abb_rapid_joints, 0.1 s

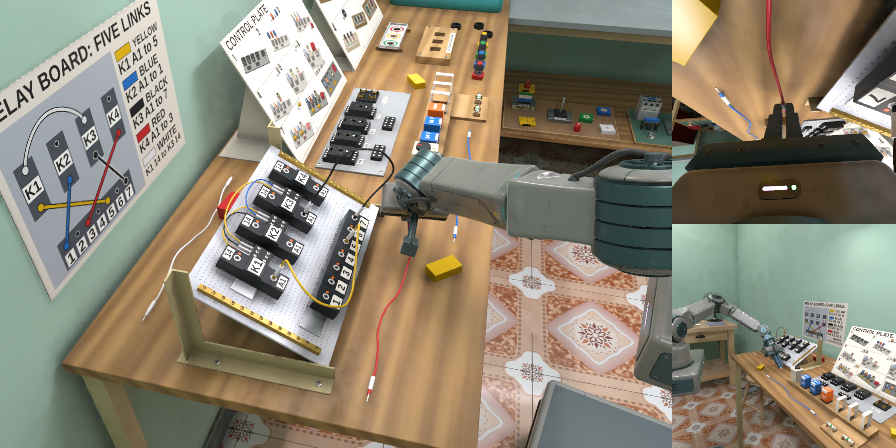R joints -66 74 -67 110 -129 -32 52, 572 36 40, 27 -55 -79, 92 38 6, 5. Torso joints 527. Base. Camera 298 831 708, 36 -68 -64, -88 -47 -1
MoveAbsJ [-66.4,74.3,-67.1,109.7,-128.5,-31.9,52.1], vmax, fine, tool0;
g_MoveTo 4.9;
Set_torso [527.4];
Set_base [0.0,0.0,0.0];

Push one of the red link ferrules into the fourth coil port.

MoveAbsJ [-64.7,64.3,-68.9,113.3,-126.9,-33.9,51.7], vmax, fine, tool0;
g_MoveTo 0.0;
